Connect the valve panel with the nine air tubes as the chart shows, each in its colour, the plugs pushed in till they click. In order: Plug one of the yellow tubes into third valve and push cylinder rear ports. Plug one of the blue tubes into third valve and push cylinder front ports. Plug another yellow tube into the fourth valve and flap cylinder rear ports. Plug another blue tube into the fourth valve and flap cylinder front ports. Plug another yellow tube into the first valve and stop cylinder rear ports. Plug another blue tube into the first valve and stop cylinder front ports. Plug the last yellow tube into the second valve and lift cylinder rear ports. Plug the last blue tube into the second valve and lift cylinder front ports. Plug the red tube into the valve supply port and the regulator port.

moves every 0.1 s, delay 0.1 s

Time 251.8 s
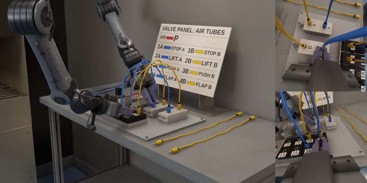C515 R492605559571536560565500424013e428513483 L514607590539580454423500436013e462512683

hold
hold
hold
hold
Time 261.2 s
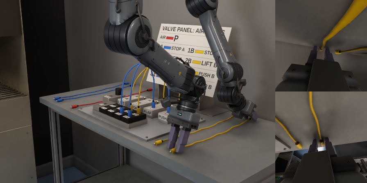C515 R529621504473593476567500426028e495522457 L616619581560560553433500575028e559504578

R500501500500500500472 L500501500500500500472
hold
hold
hold
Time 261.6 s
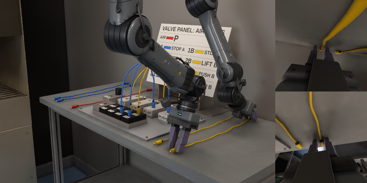C515 R529621504473593476567500426028e495523457 L616619581560560553434500575028e559504578

hold
hold
hold
hold
R499493499503500497500 L498493499497500504500
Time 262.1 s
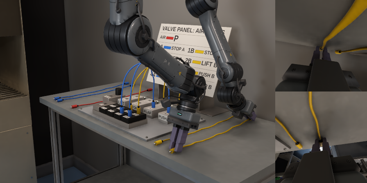C515 R529621504473593476567500426013e495523457 L616619581560560553434500575013e559504578

R498484498506500493500 L495485497493500508500
R496477497509500490500 L493477494490499510500
R496474496510500489500 L489474490489497512500
R495476496509500489500 L488475487488495513500
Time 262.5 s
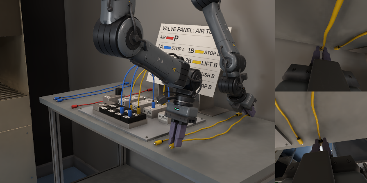C515 R528615503482597484567500426013e488523447 L613613579553570548433500575013e565497589

R495479496509499490500 L488478486488494513500e504483526
R495481497508499491500 L487480486488493512500
R495482496507499492500 L486481485487492512500
R495484497507499492500 L486483486487492512500
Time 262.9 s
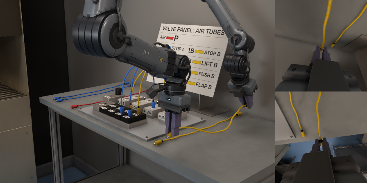C515 R526605501497600497567500426013e480520432 L608604573535586537427500569013e567489602

R495484497507498493500 L486483487487492511500
R495484496507499493500 L485484486487492510500
R494485497508499493500 L485484486487492510500
R494485496507499492500 L484485486487492510500
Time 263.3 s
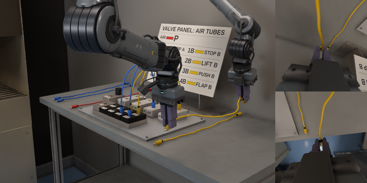C515 R524598500508599508569500427013e478516420 L601596567517596522420501559013e565486609

R495484496507498492500 L484484486486491509500
R496484497508498492500 L484483487486491509500
R496484498508499492500 L484481487486492508500
R497483498508499492500 L483477485485491507500
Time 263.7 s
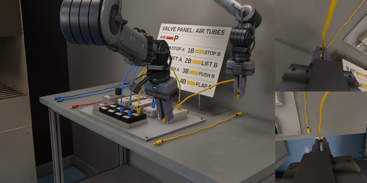C515 R521591498519596520571500429013e480510408 L594589561502600503412500548013e563483616

R497481499509498491500 L481473485485491507500
R498480501510498491500e499487482 L479468484486491507500
R500479502510498490500e499487483 L477463483486490506500
R502478502511498489500 L477459483485489505500
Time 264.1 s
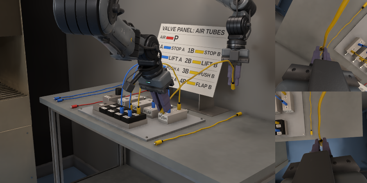C515 R520582498531589533572501431013e479505399 L586577554493598481407500536013e557480626

R500477503512498489500 L476458483485489504500
R500476503512498489500 L476457482485489503500
R501477503512498489500 L476458482486490503500
R501482502510498491500 L480465486488492503500e483483518
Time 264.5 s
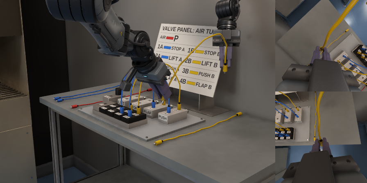C515 R521572499543576548574500433013e477499392 L576559547492591459402501519013e547473637

R501487501507499494500 L486475489491494502500e488486513
R501493501 L493487494495497501500
R500498501501500499500 L498496498498499500500
R500500500
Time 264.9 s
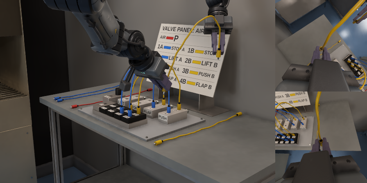C515 R521566500549566557576500434013e477495389 L569547542494584447401500510013e542468643

hold
hold
B499501500
B496504500
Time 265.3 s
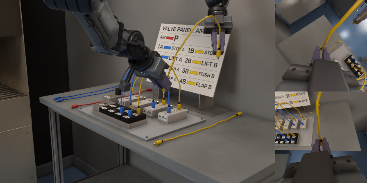C515 R521566500549566557576500434013e477495389 L569547542494584446401500510013e542467643

B491509500
B484516500
B477523500
B471529499
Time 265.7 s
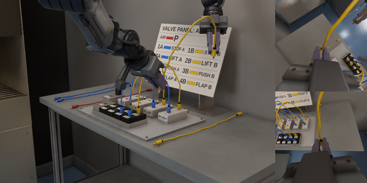C515 R517566505549566557576500435013e473495393 L565547547494584446401500510013e538468648

B465534499
B461538500
B457542500
B455545499
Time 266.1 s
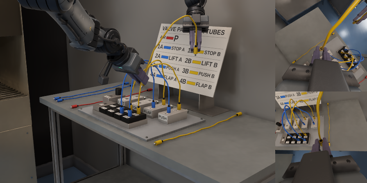C515 R502566522549566557576500434013e460495409 L550547564494584446401500510013e525468663

B453547499
B451547500
B451547500
B453547499
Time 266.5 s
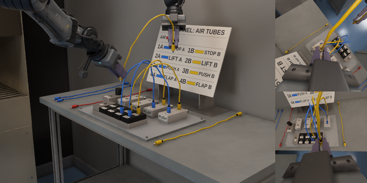C515 R483566545549566557575500434013e441495432 L532547587494584446401500511013e507467686

B455545499
B457542499
B461538500
B466534500
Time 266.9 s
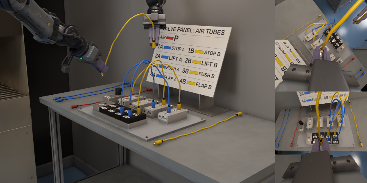C515 R465566566549566557575500434013e423495454 L514547608494584446401500511013e489467707

B471529500
B477523499
B483516500
R501500499 B490510500
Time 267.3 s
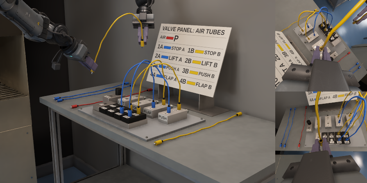C515 R455566579550566557575500434013e411495468 L503547621494584446401500511013e477467722

hold
L501500499
hold
hold
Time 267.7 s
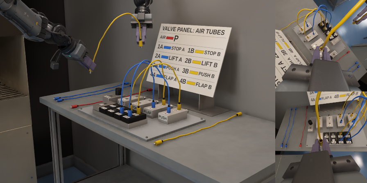C515 R454566581550566557575500434013e408495471 L502547623494584446401500511013e475468724

hold
hold
hold
hold
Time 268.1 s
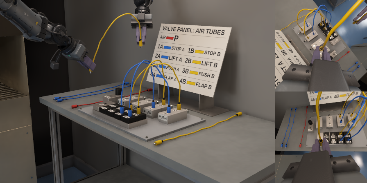C515 R454566581550566557575500434013e409495471 L502547623494584446401500511013e475468724

R501505500501501499500 L499506503500495500500
R503510500503502497500 L497512506499490500500
R504514500505502496500 L495517508498486500500
R505517500505503495500 L496521509498483500500
